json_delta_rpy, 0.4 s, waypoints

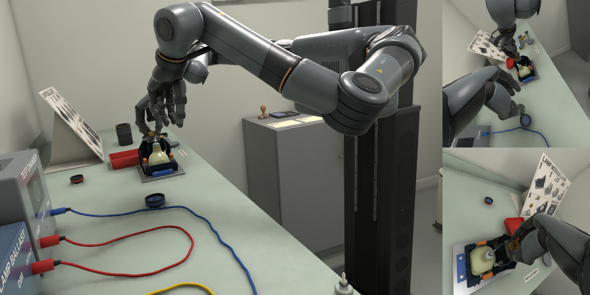R 583 -223 119, 0 1 -100, 64 -77 -1, 21, tips 16 28 124, 25 66 124, 6 65 125, -13 40 67. L 582 37 188, 0 1 -100, -17 99 1, 30, tips 17 -24 123, 26 -70 125, 6 -71 125, -13 -40 67. Base. Camera 794 788 322, -38 -89 -26, -90 42 -10

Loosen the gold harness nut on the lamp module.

{"right": {"position": {"x": -0.1, "y": 0.4, "z": 1.0}, "rotation": {"roll": -0.8, "pitch": -0.1, "yaw": -28.3}, "grip": 0.03, "thumb": {"thumb_x": 2.8, "thumb_y": 19.5, "thumb_z": -5.9}, "index": {"index_x": -0.3, "index_y": -7.7, "index_z": -1.5}, "middle": {"middle_x": 0.0, "middle_y": -8.6, "middle_z": -2.8}, "ring": {"ring_x": 0.0, "ring_y": 0.0, "ring_z": -3.0}}, "left": {"position": {"x": 0.0, "y": -0.1, "z": -0.5}, "rotation": {"roll": -0.1, "pitch": 0.0, "yaw": 0.0}, "thumb": {"thumb_x": 0.6, "thumb_y": 1.3, "thumb_z": 0.4}, "index": {"index_x": 0.1, "index_y": -0.1, "index_z": 0.0}, "ring": {"ring_x": 0.1, "ring_y": 0.2, "ring_z": 0.1}}}
